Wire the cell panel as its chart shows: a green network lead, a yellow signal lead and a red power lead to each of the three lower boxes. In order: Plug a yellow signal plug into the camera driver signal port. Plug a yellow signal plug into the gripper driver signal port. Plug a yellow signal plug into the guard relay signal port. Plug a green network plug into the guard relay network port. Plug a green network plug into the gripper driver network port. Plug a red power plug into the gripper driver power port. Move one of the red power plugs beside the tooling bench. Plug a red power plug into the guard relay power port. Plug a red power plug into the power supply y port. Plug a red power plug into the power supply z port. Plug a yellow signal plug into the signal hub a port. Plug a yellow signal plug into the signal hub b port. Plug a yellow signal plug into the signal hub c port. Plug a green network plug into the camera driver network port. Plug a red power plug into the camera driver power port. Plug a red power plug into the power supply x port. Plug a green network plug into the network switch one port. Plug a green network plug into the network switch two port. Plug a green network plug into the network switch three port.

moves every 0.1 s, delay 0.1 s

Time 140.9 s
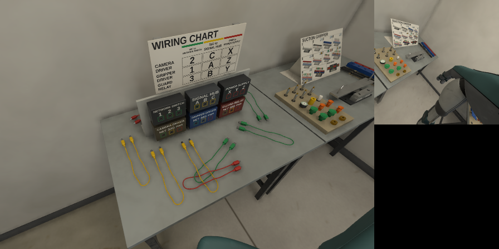C546 R679553336500600500582500558096t515488623i521606624m504606625e599553274 E521547

hold
E507501
E527503
E555506
E587510
E617514
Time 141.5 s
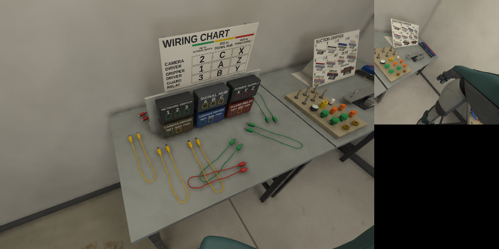C547 R688553321500600500586500551096t515488623i521606624m504606625e602553266 E526548

E641516
E657518
E664519
E662519
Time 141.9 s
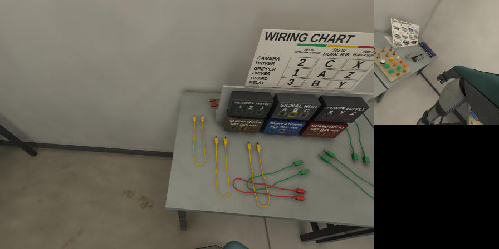C550 R708552214500600500600500499096t515488623i521606624m504606625e607551211 E556551

E652518
E633515
E606512
E574508
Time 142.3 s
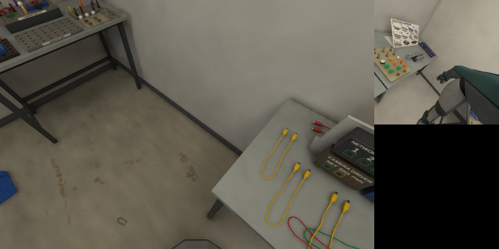C555 R656550093500600500579500438096t515488623i521606624m504606625e574550153 E594556

hold
hold
hold
hold
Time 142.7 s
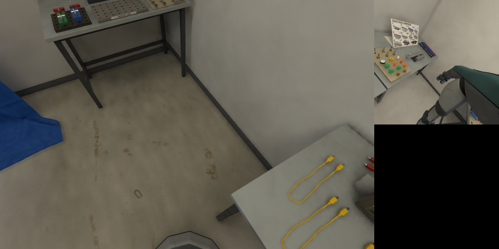C556 R617550060500600500561500421096t515488623i521606624m504606625e552549138 E609557

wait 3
E496499
E477495
E447487
E412478
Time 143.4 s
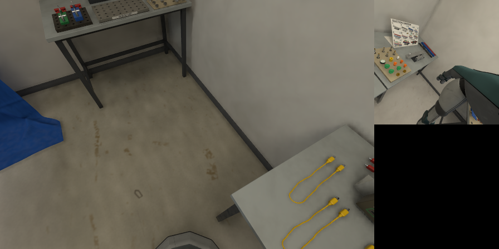C556 R619550062500600500562500422096t515488623i521606624m504606625e553549139 E608557

E381470
E360464
E352462
E358464
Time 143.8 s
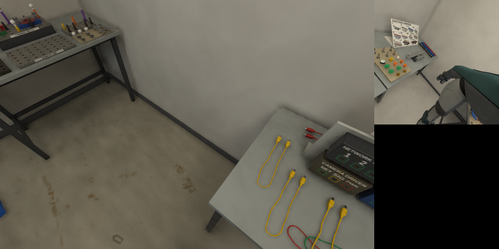C550 R679552124500600500589500455096t515488623i521606624m504606625e587551166 E583551

E376469
E406476
E442485
hold
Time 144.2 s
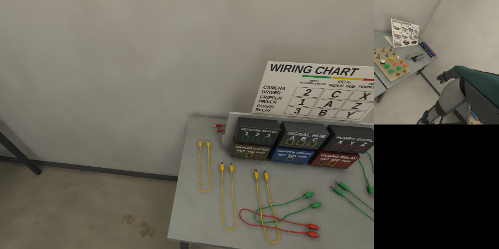C542 R709555230500600500600500508096t515488623i521606624m504606625e608554218 E551543

hold
hold
hold
hold
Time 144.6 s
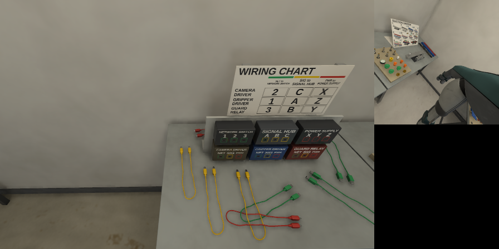C540 R708555250500600500598500518096t515488623i521606624m504606625e609555228 E546541

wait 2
B500500494
B500500483
B500500470
R501500499 B500500459
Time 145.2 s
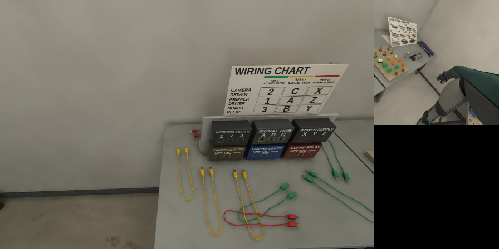C540 R708555250500600500598500518096t515488623i521606624m504606625e609555229 E546541

R500500499 B500500448
R500500499 B500500439
B500500431
R501500499 B500500426
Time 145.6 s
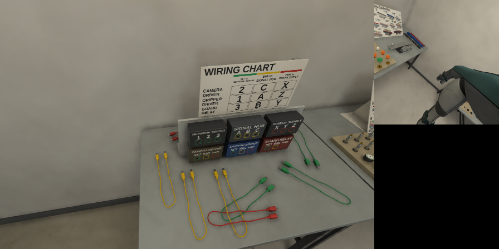C540 R708555250500600500598500518096t515488623i521606624m504606625e608555230 E546541

B500500421
R500500499 B500500419
B500500419
B500500421
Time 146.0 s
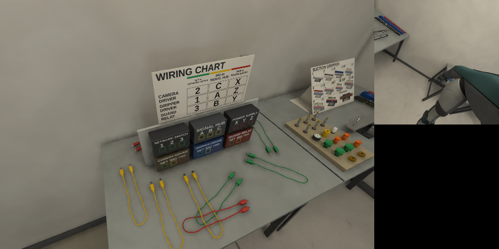C540 R708555250500600500598500518096t515488623i521606624m504606625e608555230 E546541

B500500424
B500500430
B500500438
B500500447
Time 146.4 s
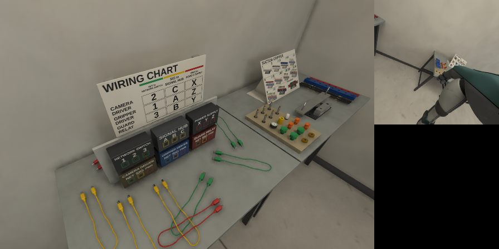C540 R708555250500600500598500518096t515488623i521606624m504606625e608555230 E546541

R499500501 B500500457
B500500468
B500500480
R500499501 B498500492
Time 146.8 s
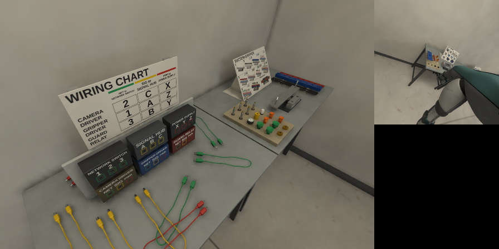C540 R708556250500600500598500518096t515488623i521606624m504606625e608555229 E546541

B489500499
B474500501
B459500500
R497498497 B451500500
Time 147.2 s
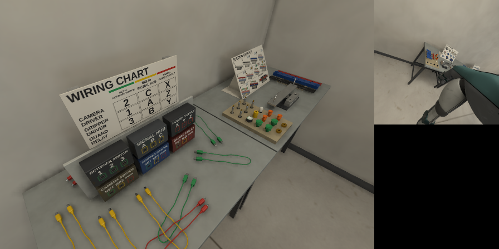C540 R708556250500600500598500518096t515488623i521606624m504606625e610555229 E546541

B453500500
B463500500
B478500500
B489500497
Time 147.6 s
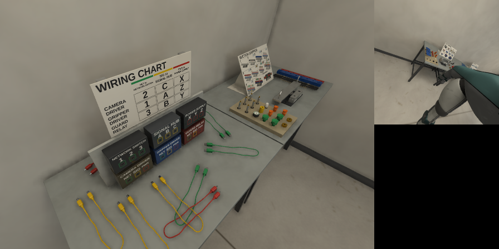C540 R708555250500600500598500518096t515488623i521606624m504606625e610555230 E546541

B487500488
B475500475
R498498495 B462501463
B451502452
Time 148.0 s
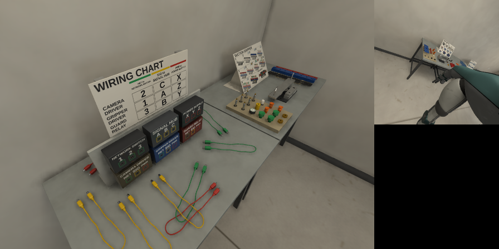C540 R708556250500600500598500518096t515488623i521606624m504606625e610555230 E546541

B442503444
R499500500 B436503440
B434504438
R499499499 B435504438
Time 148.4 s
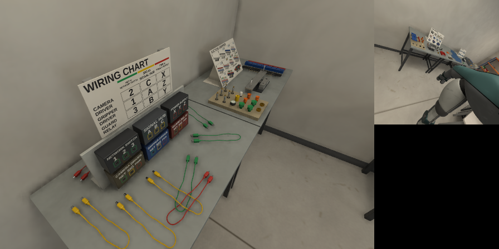C540 R708556250500600500598500518096t515488623i521606624m504606625e611555232 E546541

B438503442
B444503449
B452502455
R500500501 B463502465
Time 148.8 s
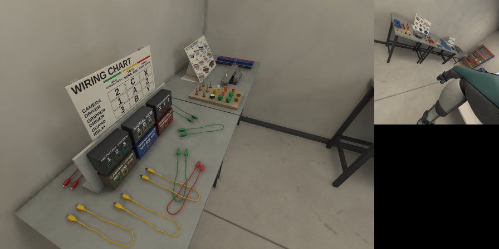C540 R708555250500600500598500518096t515488623i521606624m504606625e611555231 E546541

R501501503 B475501478
B488501491
R501501503 B493500499
B488500500
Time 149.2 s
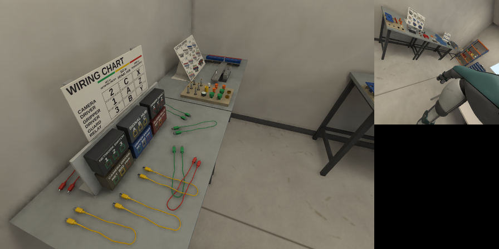C540 R708555250500600500598500518096t515488623i521606624m504606625e609555229 E546541

B477500500
B466500500
B457500500
B449500500
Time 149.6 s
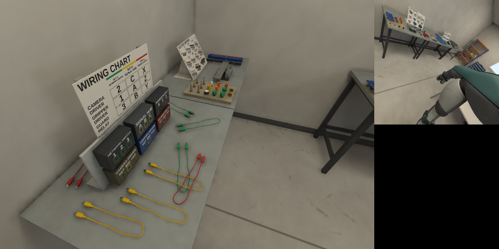C540 R708555250500600500598500518096t515488623i521606624m504606625e610555230 E546541

B442500500
B436500500
B432500499
R500500500 B429500499
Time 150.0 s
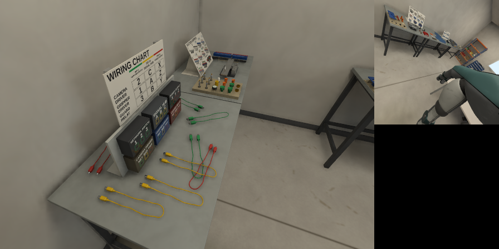C540 R708555250500600500598500518096t515488623i521606624m504606625e611555231 E546541

B429500499
B430500499
B432500499
B437500500
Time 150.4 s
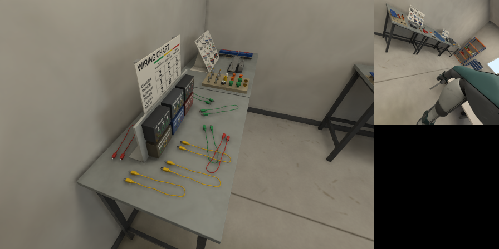C540 R708555250500600500598500518096t515488623i521606624m504606625e611555231 E546541

B443500500
B450500500
B458500499
B468500499
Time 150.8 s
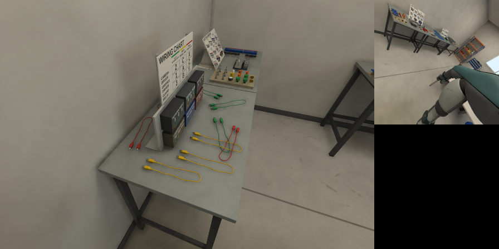C540 R708555250500600500598500518096t515488623i521606624m504606625e611555230 E546541

B478500500
B489500500
hold
hold
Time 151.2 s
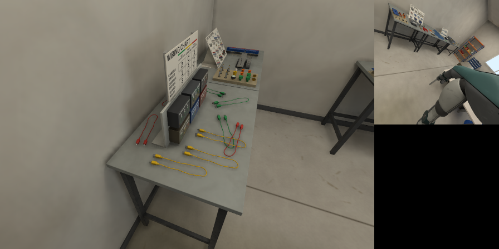C540 R708555250500600500598500518096t515488623i521606624m504606625e609555229 E546541

hold
hold
hold
hold
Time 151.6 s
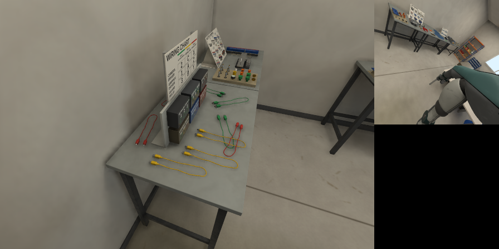C540 R708555250500600500598500518096t515488623i521606624m504606625e609555228 E546541

hold
Ri499500500m500492500
Ri497500500m500470494
Ri495500500m501447474
Ri495500500m502450454
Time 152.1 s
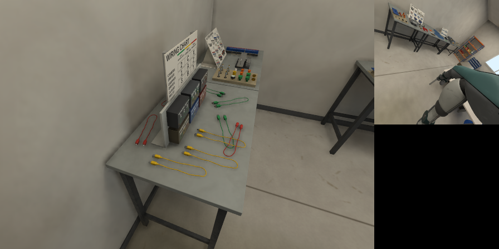C540 R708555250500600500598500518096t515488623i520606624m504594624e609555228 E546541

Rm501471458
hold
Rm501499492
hold
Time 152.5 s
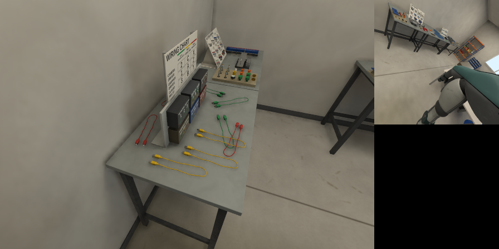C540 R708555250500600500598500518072t515488623i515605624m506544577e609555228 E546541

Rm500500499
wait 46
R499503507
R498505516501499501500
R495507526501497501500
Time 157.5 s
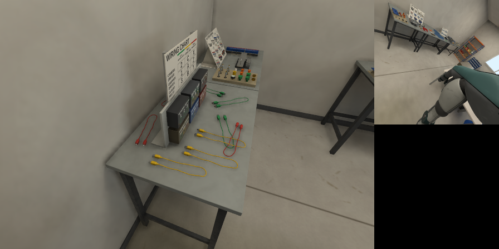C540 R708556251500600501598500518072t515488623i515605624m506544574e608555229 E546541

R493509533502497501500
R491512538502497501500
R491515543503496501500
R490518544502496501500
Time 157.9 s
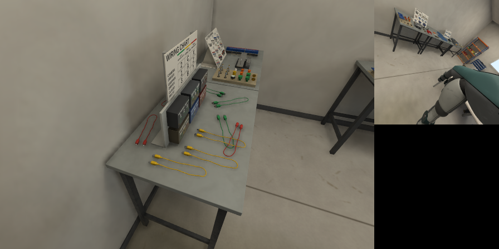C540 R705560264498600503598501522072t515488623i515605624m506544574e605553232 E546541

R488519544502496502500
R484519544503496502500
R482519545503496501500
R478518544503496501500
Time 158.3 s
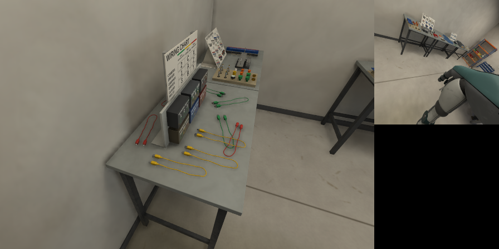C540 R700568282495600506596503528072t515488623i515605624m506544574e600550236 E546541

R475518542502495502500
R474519542502495502500
R473520542503496502500
R472521541503496502500
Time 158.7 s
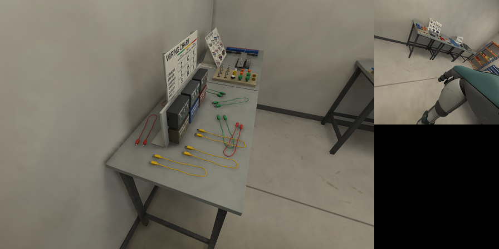C540 R690576299492599509594504535072t515488623i515605624m506544574e594548240 E546541

R470522540503496502500
R469521539503496502500
R467520538503496502500
R465520536502495502500
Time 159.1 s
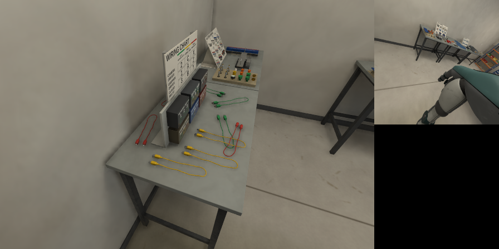C540 R678585315489599512591505540072t515488623i515605624m506544574e588546242 E546541

R465520535502495502500
R464519532503496502500
R462519530503496502500
R461519528503496502500
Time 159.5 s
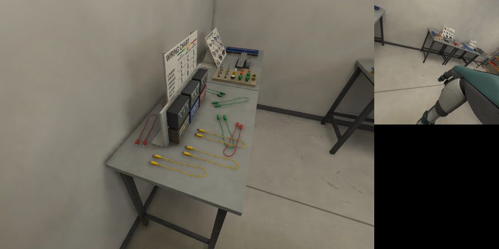C540 R664593329486598514589506546072t515488623i515605624m506544574e583544244 E546541

R461520528502495502500
R459520526502495502500
R457519525503496502500
R456518523503496502500
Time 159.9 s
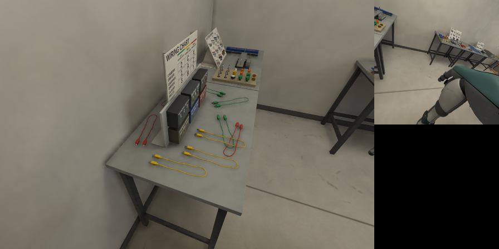C540 R648601340482597516585507552072t515488623i515605624m506544574e578543246 E546541

R456517523503495502500t500503501i500497501
R456517522503495502500
R455517520503496502500t500504501i500495501
R453517517503496502500i500494502
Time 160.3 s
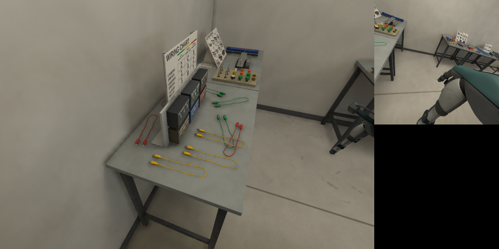C540 R630609350479596519581507558069t515490624i515603624m506544574e573542246 E546541

R452516516503495502500t500512503i500485503m500500498
R450515515503495503500t500504501i500495501m500500499
R449514514503495503500t500514502i500487501m500500498
R450512513504495503500t500498498i500504498m500500501
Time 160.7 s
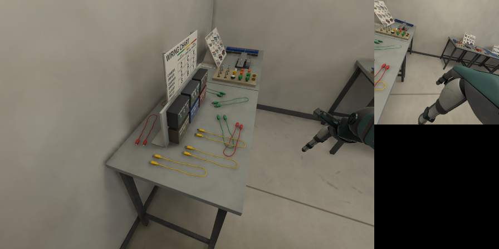C540 R611615356474594522577506563055t515498626i515591627m506544573e568541247 E546541

R451511513504495502500t500499498i500503498
R451510512504495503500i500504498
R450510511504495503500t500502499i500497499
R450510509504495503500t500505500i500496500
